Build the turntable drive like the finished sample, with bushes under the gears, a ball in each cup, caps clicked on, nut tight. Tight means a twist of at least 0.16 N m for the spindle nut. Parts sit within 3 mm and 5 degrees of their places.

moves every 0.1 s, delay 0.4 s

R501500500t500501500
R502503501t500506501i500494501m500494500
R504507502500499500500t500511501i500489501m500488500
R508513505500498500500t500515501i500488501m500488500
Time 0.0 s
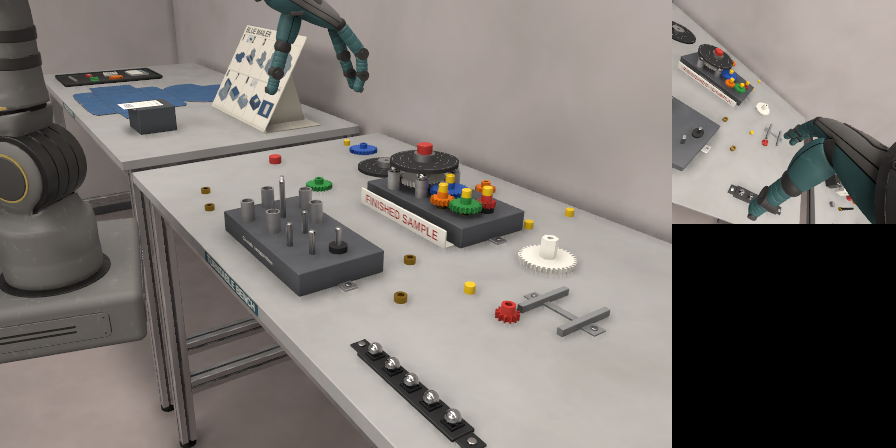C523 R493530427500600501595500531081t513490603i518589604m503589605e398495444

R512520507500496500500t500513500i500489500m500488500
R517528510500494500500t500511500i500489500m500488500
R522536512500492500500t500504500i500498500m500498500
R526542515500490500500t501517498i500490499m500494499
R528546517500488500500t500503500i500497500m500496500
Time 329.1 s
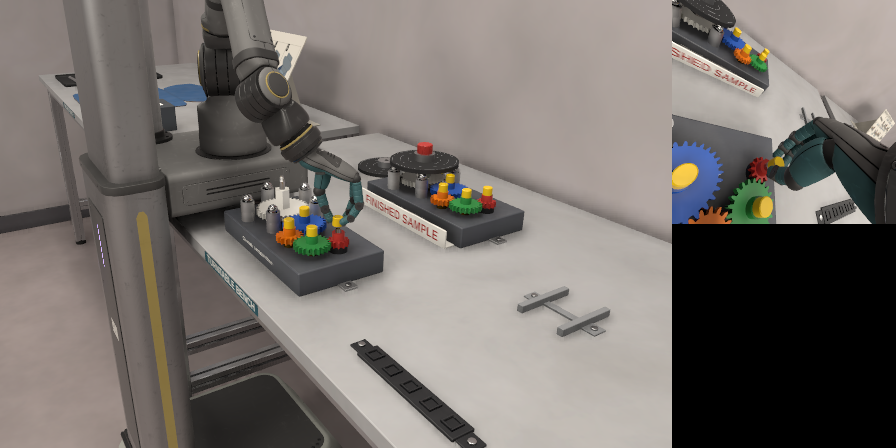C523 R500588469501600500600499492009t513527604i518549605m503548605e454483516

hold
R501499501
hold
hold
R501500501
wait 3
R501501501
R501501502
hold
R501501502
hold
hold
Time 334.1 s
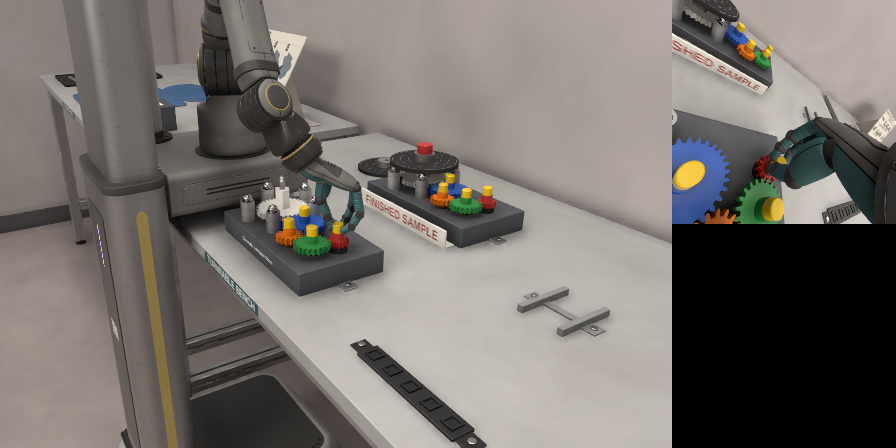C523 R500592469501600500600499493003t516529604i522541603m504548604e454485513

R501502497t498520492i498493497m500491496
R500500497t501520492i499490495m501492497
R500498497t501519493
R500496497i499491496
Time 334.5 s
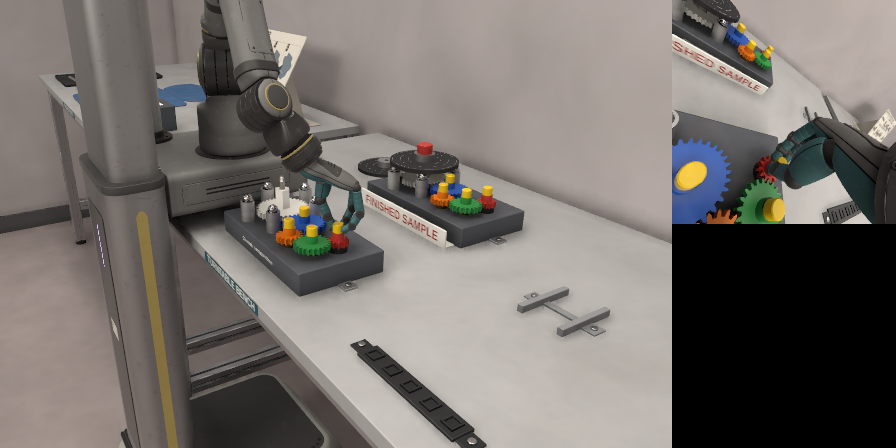C523 R500592470501600500600499493004t515529604i518543604m503548604e454484513

R501496497t500517493
R501496497
Rt499517493
hold
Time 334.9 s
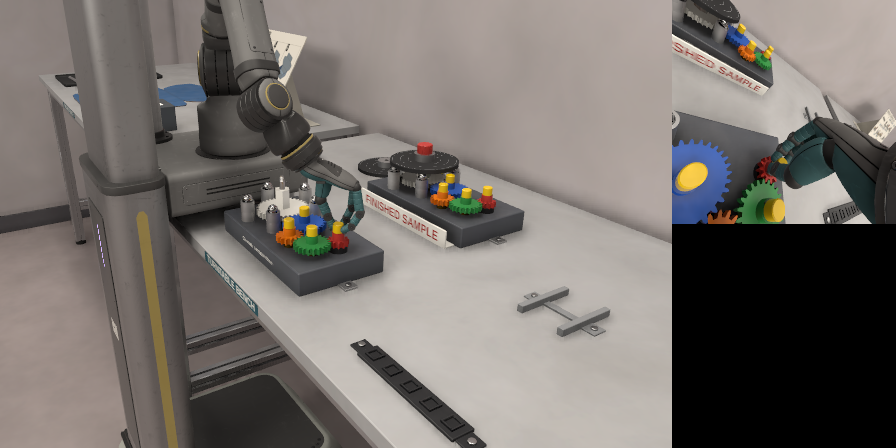C523 R500592470501600501600499493003t515530604i519543604m502549605e454484514

hold
R501501500500500500500t498516494
hold
hold
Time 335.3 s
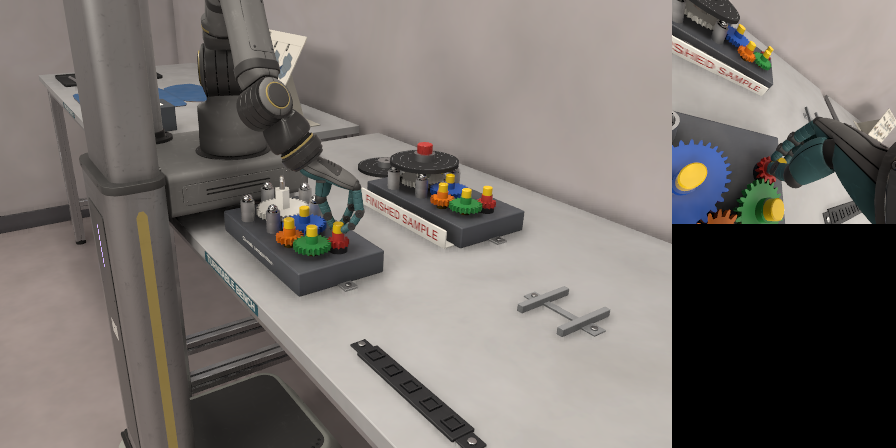C523 R500592470501600501600499493003t515530604i518543604m502549605e454484514

R500501500
hold
R501500500
hold
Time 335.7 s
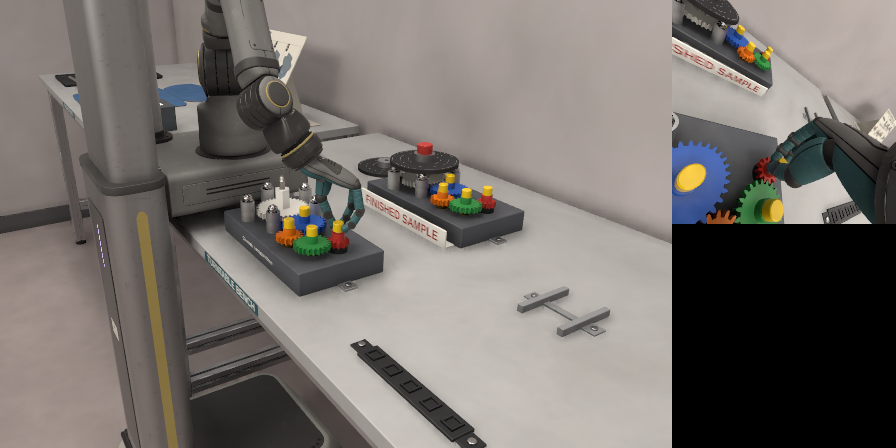C523 R500592470501600501600499493003t515530604i518543604m502549606e454484514

hold
hold
Rt499513495i499494497
Rt499506499i499497499m501496499
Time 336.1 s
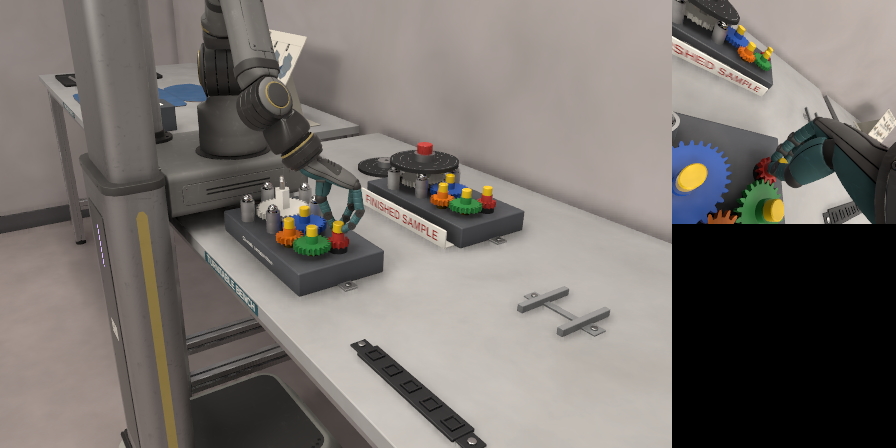C523 R500592470501600501600499493003t515530604i518543604m502549606e454484514

Rt500499500i500501500m500501500
Rt500499500i500501500
Rt500499500i500502500m500502500
Rt500499500i500502500m500502500
Rt500496500i500505500m500505500
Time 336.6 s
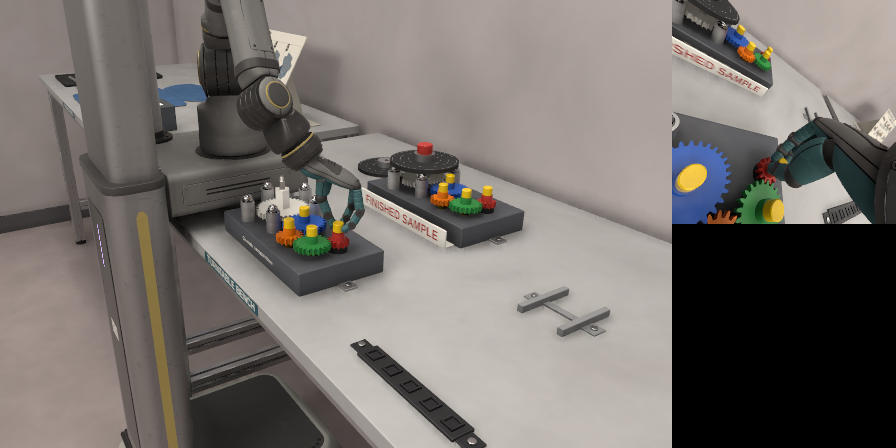C523 R500592470501600501600499493005t515529604i518543604m502550606e454484514

Rt499489499i500515500m500509499
Rt498488499i500517500m501507499
Rt498494500i500511501
Rt499499501i500503501
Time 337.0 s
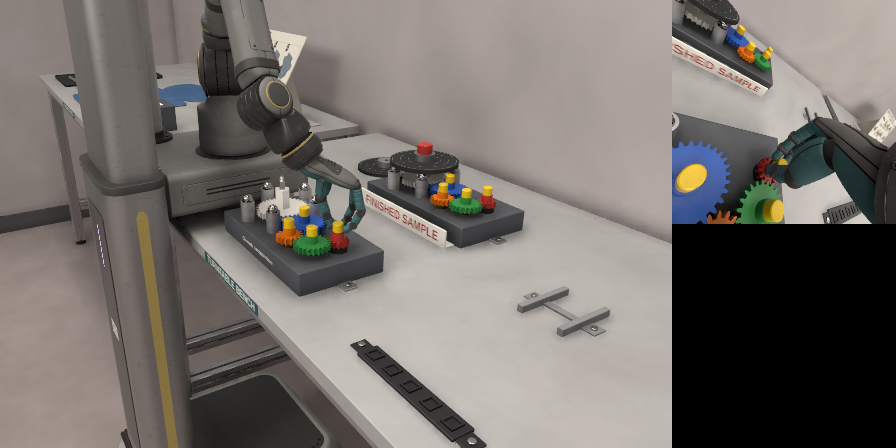C523 R500592470501600501600499493009t515527604i518546604m502552606e454484514

hold
hold
hold
hold
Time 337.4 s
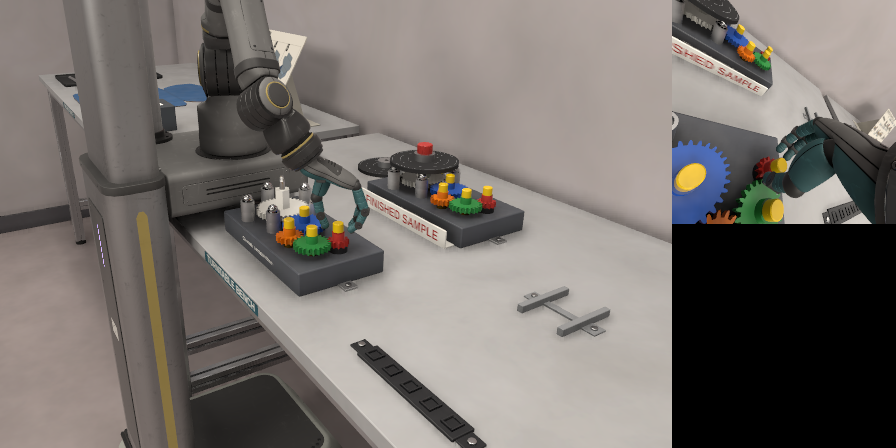C523 R500592470501600501600499493031t513517604i518561605m503560605e454484514

R501498498
R501497496
R500496495500501501500
hold
R500498498
hold
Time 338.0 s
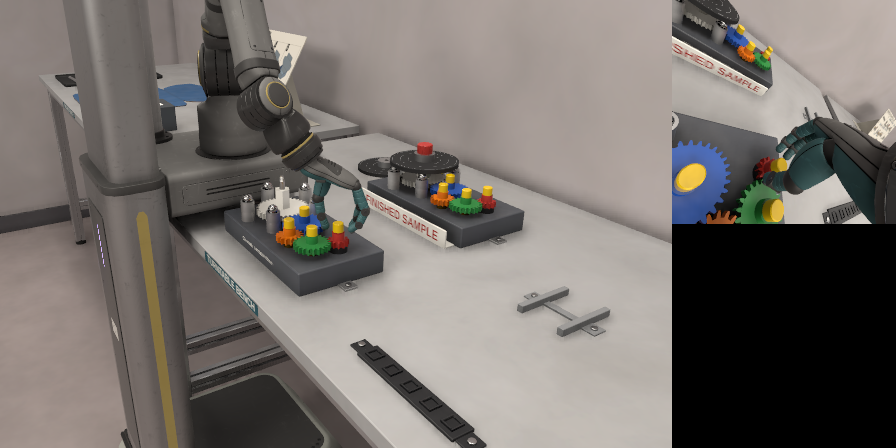C523 R500591469501600501600499493029t513518605i518560606m503560605e454484514

hold
hold
R501500501t499505500i500496500m500498500
R500501502t499507500i500494500m500495500
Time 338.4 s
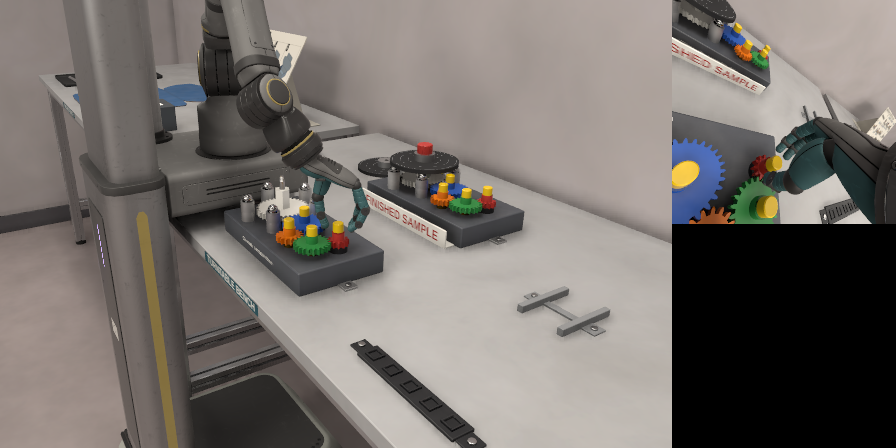C523 R500591468500600501600500492029t513518605i518560606m503560605e454484514

hold
Rt500506500i500494500m500495500
Rt500506500i500494500m500495500
Rt500506500i500494500m500495500
Rt500501499i499499499m500495500
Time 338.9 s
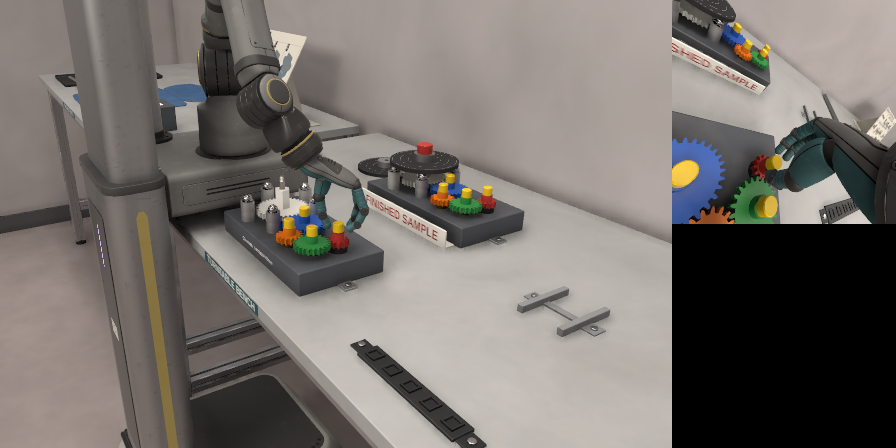C523 R500591468500600501600500492019t513524605i518555606m503556605e454484514

Rm500495500
R501500500m500495500
Rt501503500i500498500m501500500
Rt501508498i500495499m501500499
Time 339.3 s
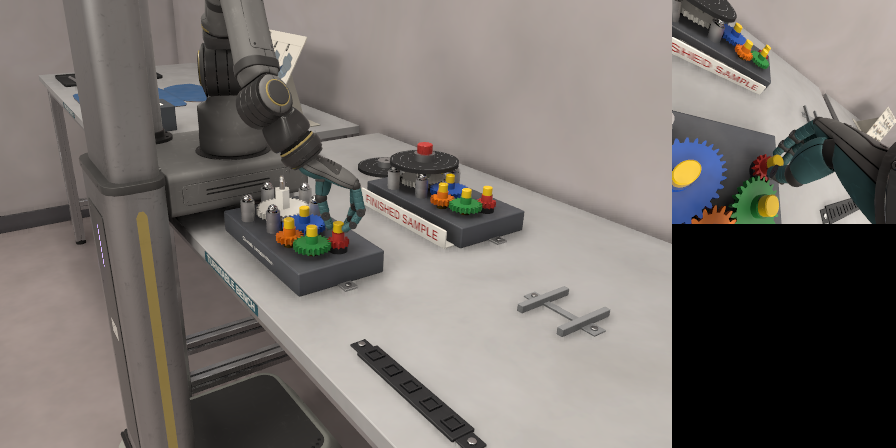C523 R500591468500600501600500492012t512527605i518552606m503550605e454484514

Rt501512497i500493498m501499499
Rt501512496i500492497m500497498
hold
hold
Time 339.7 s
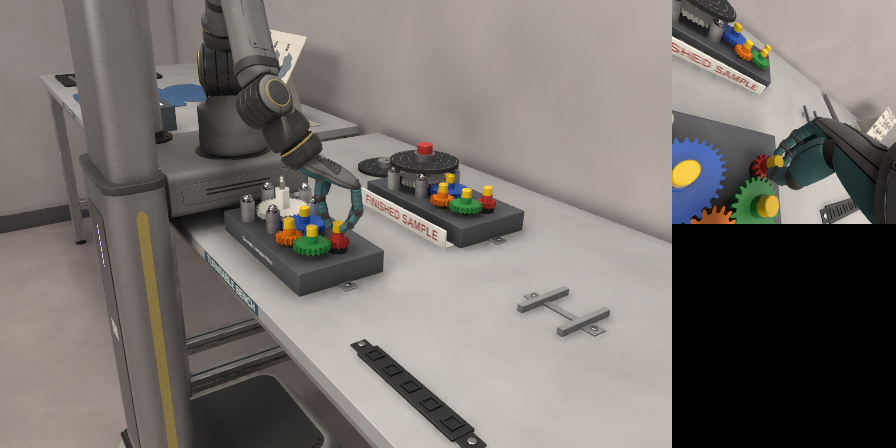C523 R500591468500600501600500492011t513527605i518552606m504549605e454484514

R501498501
R501497501
R501495501
R500495500
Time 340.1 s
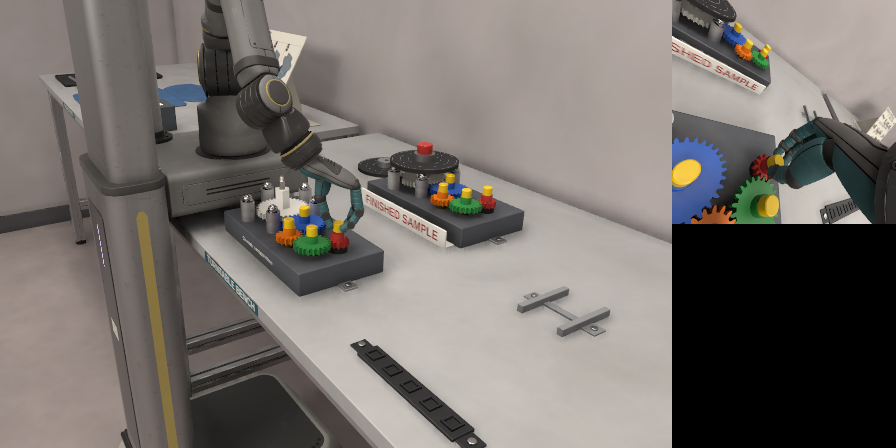C523 R500591468500600501600500492009t513528604i518551605m503548605e454484514

hold
hold
Rt501511497i499492498m500497499
Rt501512497
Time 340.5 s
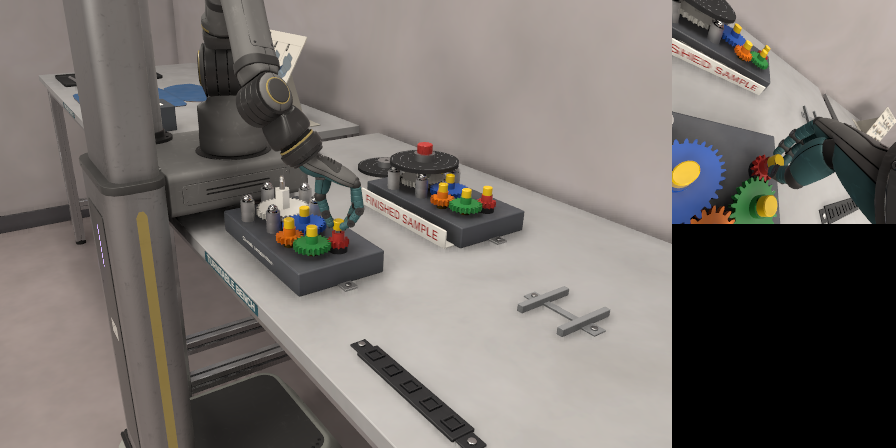C523 R500590468500600501600500492009t512528604i518551605m503548605e454484515

Ri499491497
Rt502512496
R501500501
R501500502
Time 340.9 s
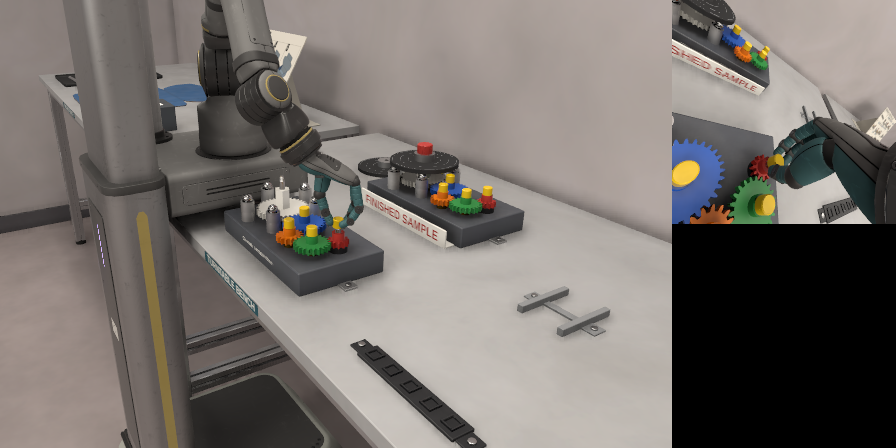C523 R500589468500600501600500492009t512528604i518552606m503548605e454484515

R501501502
R501502502
R501503501
R501504500
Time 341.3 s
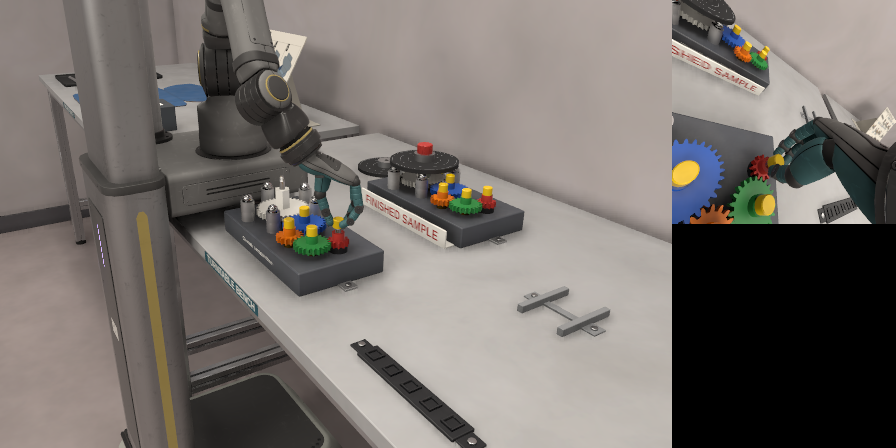C523 R500589468500600501600500492009t512529604i518551605m503548605e454484515

R500503500
hold
hold
hold
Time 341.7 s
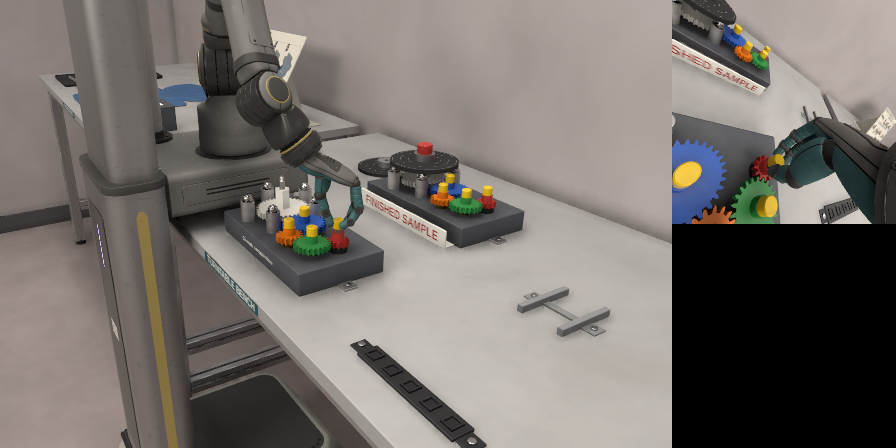C523 R500590469500600501600500492008t512529604i518551605m503548605e454484515

Rt502514495i499489496m501496498
R501501501t503522491i499483493m501493497
R501502500t504525489i499482492
R501503500i498482492m500492497
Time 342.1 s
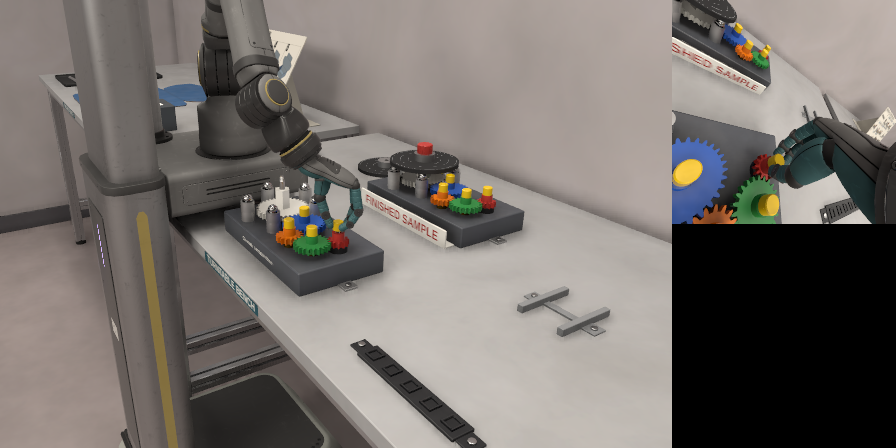C523 R500591469500600501600500492008t512529604i518552605m503548605e454484515

R501503500
Rt506524489
R501502500
R501503500
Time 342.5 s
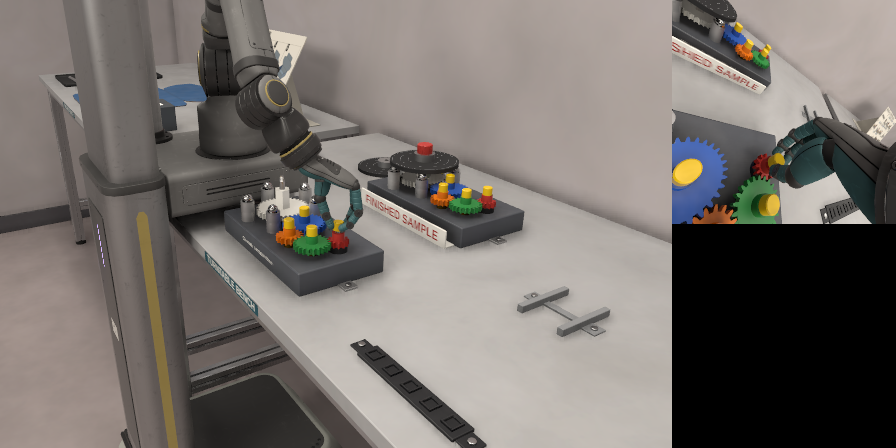C523 R500591468500600501600500492006t511530604i520550605m504547605e454484514

R501504500
R501505500i501481492m501496498
R501505500
R501506501
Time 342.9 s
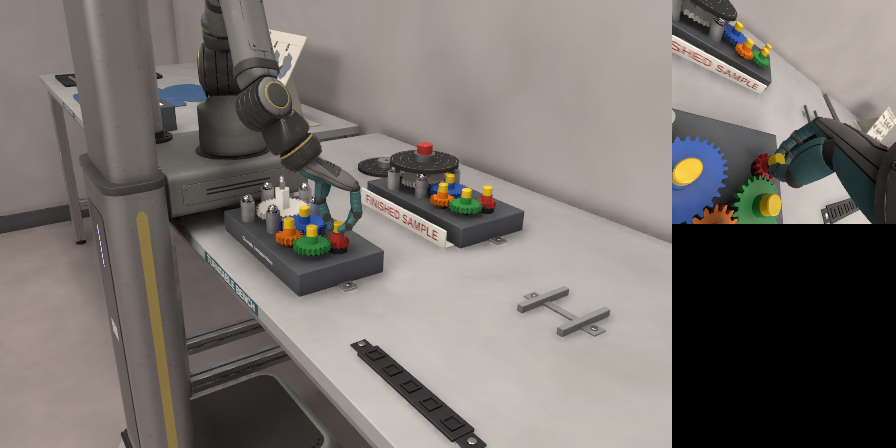C523 R500592468500600501600500492006t513530604i516552605m503545604e454484514

R502506501
hold
hold
hold
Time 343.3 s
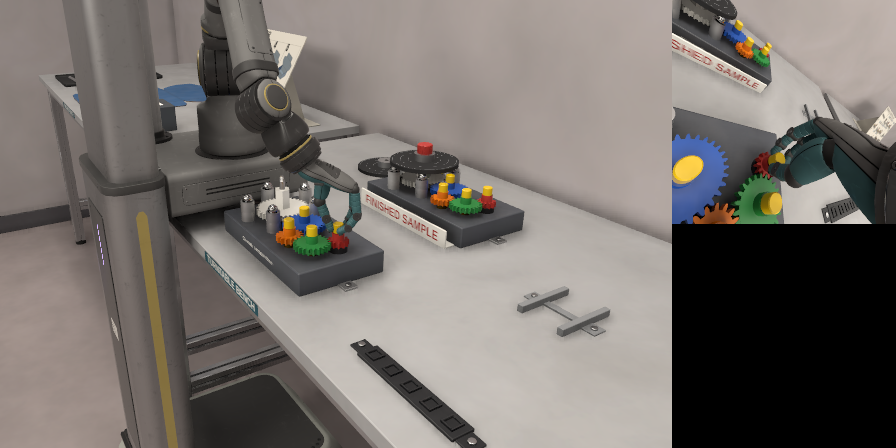C523 R499592468500600501600500491004t514530604i524548604m504545604e454485513

hold
hold
R502504501t505521491i492486494m500497499
R501503501t504516494i492489495m500499500
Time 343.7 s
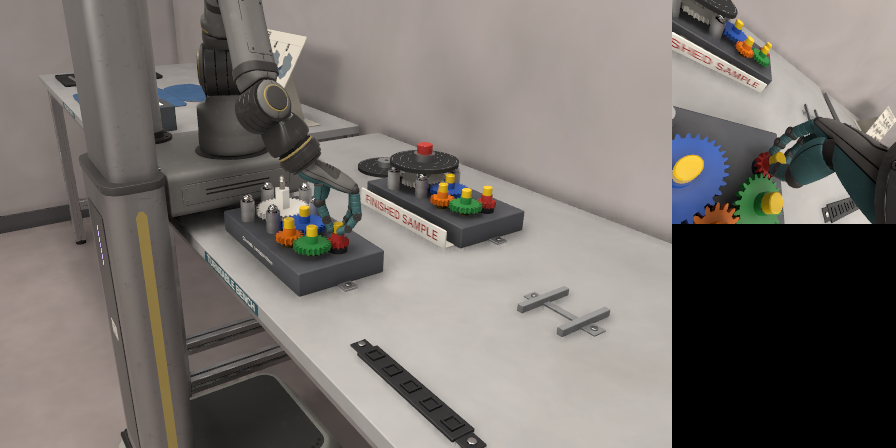C523 R500593468500600501600500491003t513530604i525547604m504545603e454485513

R501502501t504513495i493491496m500500501
R501501500t504510497i496492498m500500501
R501500499t504509498i498493498m500501501
R501500499t503507498i498494498
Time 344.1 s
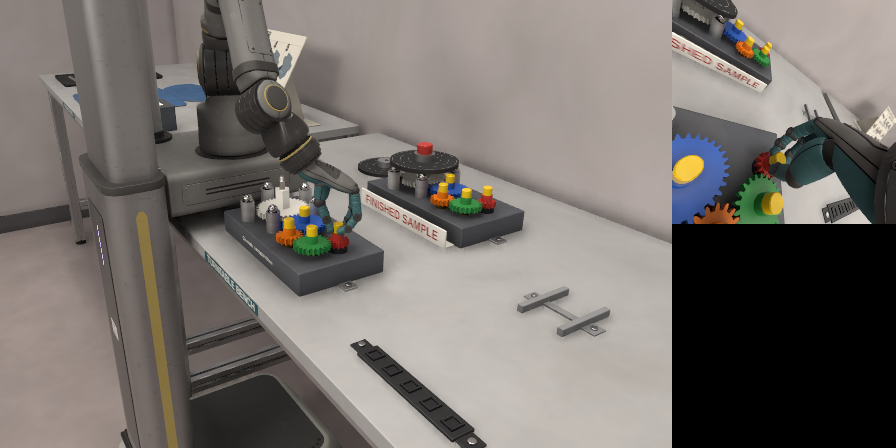C523 R500593468500600501600500492005t512530604i521549605m504546604e454485513

R501500499t502506499i499494498m500502501
hold
Rt500505499i499494498
hold
